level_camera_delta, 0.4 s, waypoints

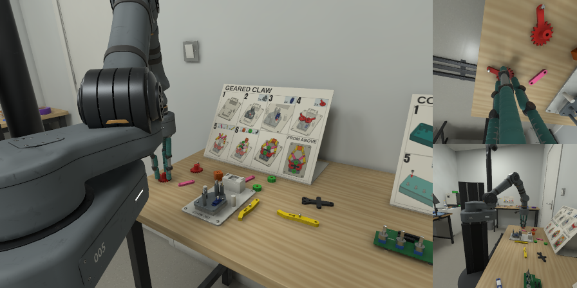R -185 376 782, -1 100 0, 93 1 37, 29. Base. Camera 399, -1 34 94, 100 4 0

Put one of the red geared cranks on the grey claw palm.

R501501500500500500471 B500500500
